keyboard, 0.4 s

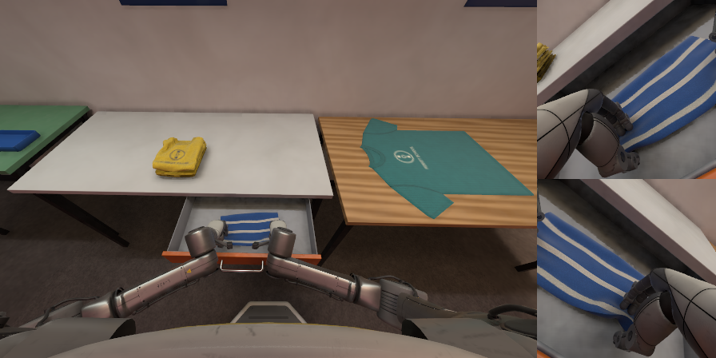R 26 775 306, -1 100 -9, 1 9 100, 35, tips 14 25 134, 25 76 135, 7 76 135, -12 77 131. L -196 776 308, 0 100 -9, 0 -9 -100, 35, tips 14 -25 134, 25 -76 135, 7 -76 135, -11 -77 131. Base. Head 0 50. Camera 1501, 0 77 64, 100 0 0

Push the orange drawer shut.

R> r3 s12 k7 L> r3 s13 k7
